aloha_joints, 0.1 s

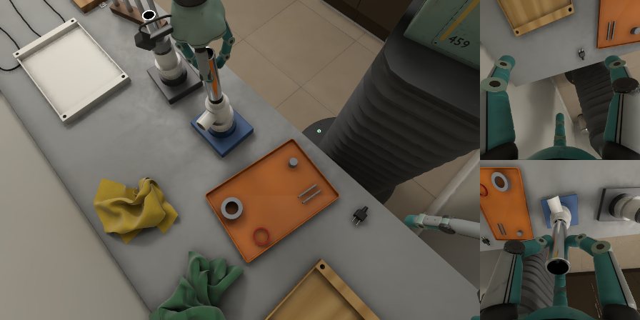R joints 111 69 -90 103 -127 134 -53, 425 -411 1110, 0 3 -100, -77 -64 -2, 26, tips 0 -22 146, 17 9 146, -19 10 146. L joints 110 27 -90 98 -111 118 -58, 477 105 1120, 0 0 -100, 0 -100 0, 142, tips 0 82 147, 71 -41 147, -71 -41 147. Torso joints 381. Base. Camera 657 -151 1511, -26 -22 -94, -59 81 -3
[1.919, 0.479, -1.579, 1.714, -1.942, 2.064, -1.016, 1.00, 0.000, 0.082, 0.147, 0.071, -0.041, 0.147, -0.071, -0.041, 0.147, 1.936, 1.204, -1.573, 1.803, -2.212, 2.343, -0.934, 0.18, 0.000, -0.022, 0.146, 0.017, 0.009, 0.146, -0.019, 0.010, 0.146, 0.381, 0.000, 0.000, 0.000]

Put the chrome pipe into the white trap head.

[1.919, 0.480, -1.578, 1.715, -1.942, 2.064, -1.016, 1.00, 0.000, 0.082, 0.147, 0.071, -0.041, 0.147, -0.071, -0.041, 0.147, 1.923, 1.209, -1.570, 1.808, -2.210, 2.329, -0.925, 0.08, 0.000, -0.007, 0.139, 0.000, 0.000, 0.137, -0.001, -0.001, 0.136, 0.381, 0.000, 0.000, 0.000]
